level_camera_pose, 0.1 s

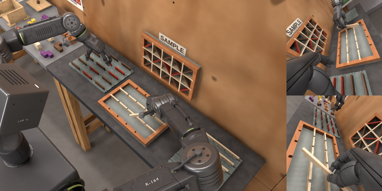R 35 917 661, -5 100 3, -21 -4 98, 1, tips 13 33 104, 19 48 104, 3 47 102, -9 33 55, -17 33 50. L -191 852 887, 0 100 0, -97 0 26, 81, tips 13 11 103, 20 -89 104, 6 -90 105, -8 -33 56, -18 -33 50. Base. Camera 995, 0 78 63, 100 0 0
R509729415495600503479496598001t500500500i500500500m500500500r500500500l500500500 L452713472500600500403500526081t500500500i500500500m500500500r500500500l500500500 B500500500

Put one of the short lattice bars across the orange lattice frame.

R499729425494600503459494591000t501511496i499494498m500496498
